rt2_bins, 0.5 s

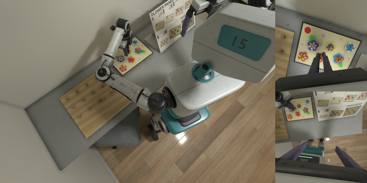R 290 -93 373, 0 0 -100, 0 -100 0, 128. L 521 209 66, -1 0 -100, 66 -75 -1, 14. Base. Camera -86 390 930, 33 -13 -94, -43 -90 -2

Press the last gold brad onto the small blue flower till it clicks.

0 128 128 128 128 128 128 0 188 60 127 128 129 101 240 128 128 128
